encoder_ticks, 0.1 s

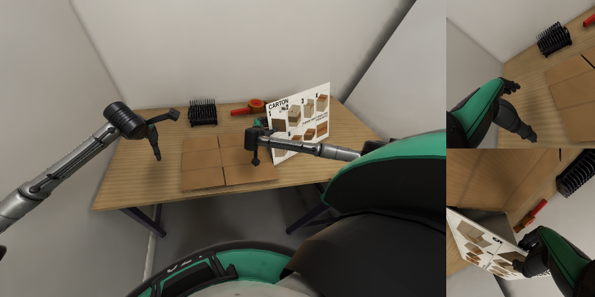R joints 31 57 -58 104 -10 -88 -7, 466 -443 968, 5 -99 -12, 86 11 -50, 17, tips 15 29 124, 21 60 125, 4 60 125, -12 61 122, -28 63 109. L joints 55 29 -63 105 28 -87 61, 507 46 1019, 0 0 -100, -100 0 0, 96, tips 15 12 123, 21 -106 124, 4 -106 125, -13 -107 122, -28 -104 102. Torso joints 371. Base. Camera 82 -31 1426, 60 -26 -76, -39 -92 1
2404,2697,1392,3228,1934,1042,1969,17,15,29,124,21,60,125,4,60,125,-12,61,122,-28,63,109,2676,2380,1334,3243,2369,1059,2746,96,15,12,123,21,-106,124,4,-106,125,-13,-107,122,-28,-104,102,371,0,0,2048

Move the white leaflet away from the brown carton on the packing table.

2404,2697,1391,3228,1934,1042,1968,9,15,33,124,21,55,125,4,55,125,-12,55,122,-28,57,109,2676,2380,1334,3244,2369,1060,2746,96,15,12,123,21,-106,124,4,-106,125,-13,-107,122,-28,-104,102,371,0,0,2048
